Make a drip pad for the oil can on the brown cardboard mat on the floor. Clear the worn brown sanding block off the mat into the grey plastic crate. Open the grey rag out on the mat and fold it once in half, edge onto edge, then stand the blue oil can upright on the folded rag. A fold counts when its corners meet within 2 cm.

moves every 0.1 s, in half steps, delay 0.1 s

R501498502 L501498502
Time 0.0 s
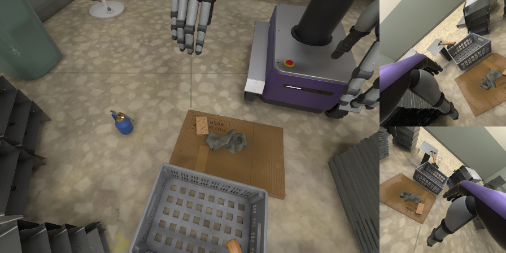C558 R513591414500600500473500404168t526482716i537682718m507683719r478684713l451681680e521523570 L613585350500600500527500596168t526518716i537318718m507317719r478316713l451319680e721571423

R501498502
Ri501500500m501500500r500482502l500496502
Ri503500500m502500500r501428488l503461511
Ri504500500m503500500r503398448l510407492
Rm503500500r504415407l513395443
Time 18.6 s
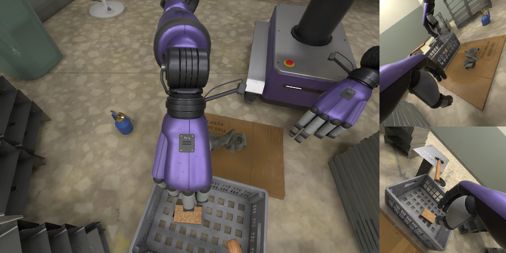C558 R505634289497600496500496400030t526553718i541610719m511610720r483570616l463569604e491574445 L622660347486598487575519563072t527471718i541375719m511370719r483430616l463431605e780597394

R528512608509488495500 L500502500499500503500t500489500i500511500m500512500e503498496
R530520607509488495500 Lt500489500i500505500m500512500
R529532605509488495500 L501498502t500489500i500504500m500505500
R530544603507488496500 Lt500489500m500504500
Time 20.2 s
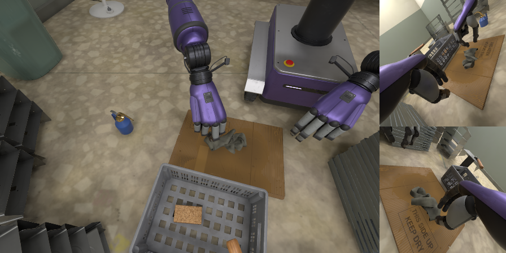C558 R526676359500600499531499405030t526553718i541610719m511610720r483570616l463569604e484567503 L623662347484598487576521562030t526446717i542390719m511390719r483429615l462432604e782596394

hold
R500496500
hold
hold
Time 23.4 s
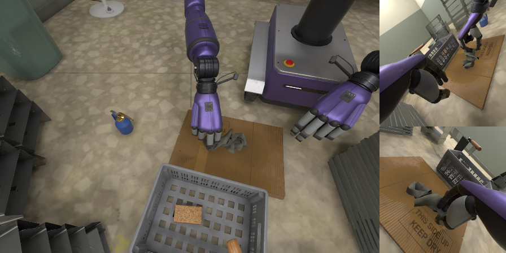C558 R527691359500600499504499400027t527555718i541608719m511609719r483570616l463569604e507584508 L623662347484598487576521562030t526446717i542390719m511390719r483429615l462432604e782596394

Rt500505500i500495500m500495500
Rt500505500i500493500m500494500
R500506504t500505500i500493500m500494500
Rt499505500i500493500m500494500
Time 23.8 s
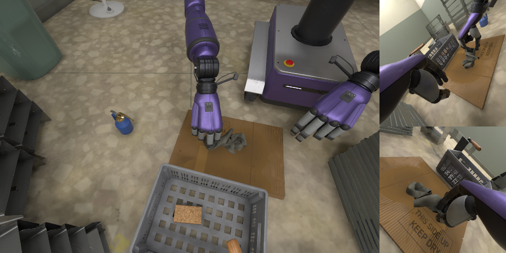C558 R527691359500600499504499400014t527562718i542602720m511603720r483570616l463569604e507584508 L623662347484598487576521562030t526446717i542390719m511390719r483429615l462432604e782596394

Rt499505499i500493499m500494499
Rt500505499i500492499m500494499
R500508504t500505500i500493500m500494500
Ri500494500m500495500
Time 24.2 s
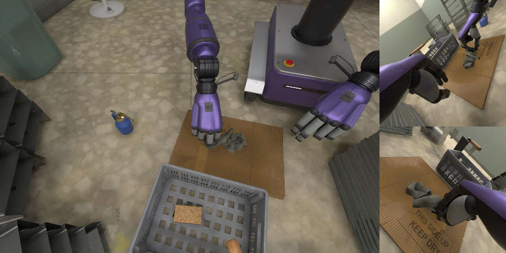C558 R527691359500600499504499400001t526568717i542594720m511596719r483570616l463569604e507584508 L623662347484598487576521562030t526446717i542390719m511390719r483429615l462432604e782596394

R501506506t500504500i500499499m500495500
Rt500506499m500494499
Rt500507499m500494499
Rt500505498i499497499m500497498r500501499
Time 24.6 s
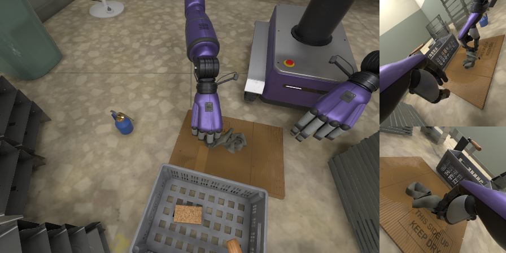C558 R527691359500600499504499400000t526569718i542593719m511592720r483570616l463569604e507584508 L623662347484598487576521562030t526446717i542390719m511390719r483429615l462432604e782596394

Rt501515495i498491498m499493496r499501496l500500497
R500508504t502525491i497487496m498488494r500500495l501501495
Rt503529489i496486495m498486493r500500495
Rr500500495l501501496
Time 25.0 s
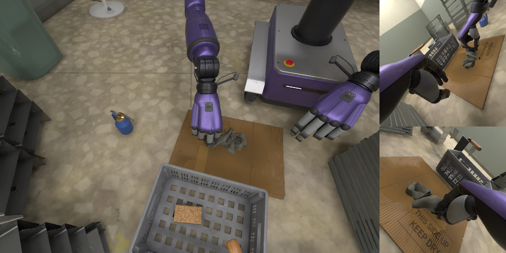C558 R527691359500600499504499400000t526570718i542590719m511591720r483570612l463569600e507584508 L623661347484598487576521562030t526446717i542390719m511390719r483429615l462432604e782596394

Rr500501495l501501496
Rr500501495l501501496
R498506505t504528490r500501495l500501496
Rr499501495l500501496
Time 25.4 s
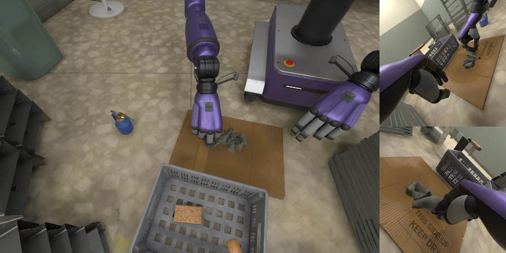C558 R527691359500600499504499400000t525570718i541590719m511591719r483571606l463571595e507584508 L623662347484598487576521562030t526446717i542390719m511390719r483429615l462432604e782596394

Rr499501495l500501496
Rr499501496l500501496
Rr500502497l500501497
R502490499l500501498
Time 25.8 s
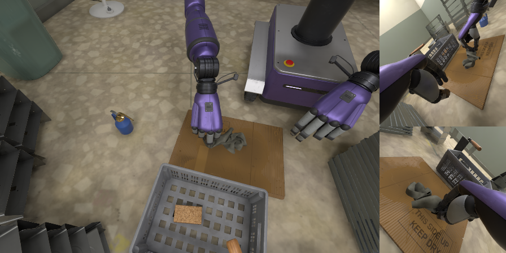C558 R527691359500600499504499400000t525570718i541590719m511591719r483572600l462572590e507584508 L623661347484598487576521562030t526446717i542390719m511390719r483429615l462432604e782596394

R504470500r499503499
R506444499r499503499
R510420494
R516406491
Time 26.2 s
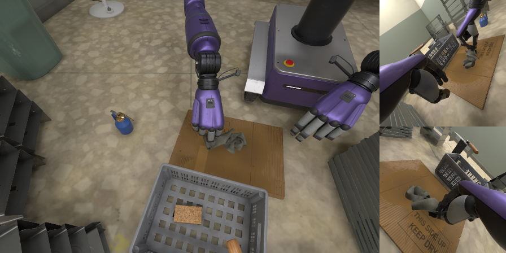C558 R528683358500600499504499400000t525570718i541590719m511591719r482575598l461573589e506583509 L623661347484598487576521562030t526446717i542390719m511390719r483429615l462432604e782596394

R518400488
R522400486
R528400484
R531400482
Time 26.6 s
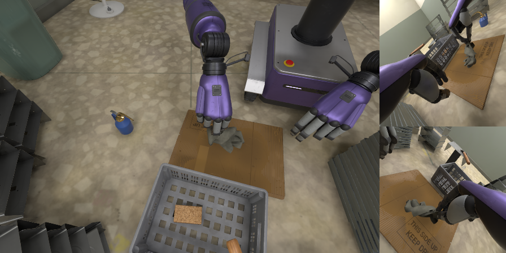C558 R532662356499600499504499400000t525570718i541590719m511591719r482575598l461573589e503581509 L623662347484598487576521562030t526446717i542390719m511390719r483429615l462432604e782596394

R535402481
R540404478
R545406477
R545408475
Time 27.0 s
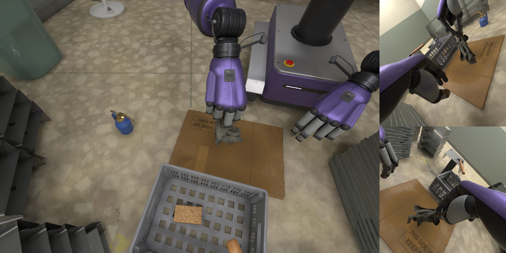C558 R540642351499600499504499400000t525570718i541590719m511591719r482575598l461573589e502582503 L623662347484598487576521562030t526446717i542390719m511390719r483429615l462432604e782596394

R547408474
R548408475
R548406475
R550408474
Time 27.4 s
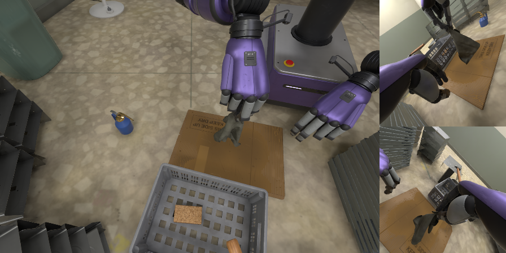C558 R549623346499600499503499400000t525570718i541590719m511591719r482575598l461573589e503586489 L623662347484598486575521562030t526446717i542390719m511390719r483429615l462432604e782596394

R550408474
R548410475
R545412475
R543420478
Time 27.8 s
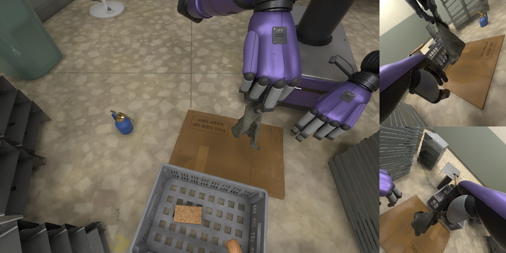C558 R559604341499600499503499400000t525570718i541590719m511591719r482575598l461573589e506589470 L623661347484598486575521562030t526446717i542390719m511390719r483429615l462432604e782596394

R538430481
R529442486
R523456487503498498500
R516470491
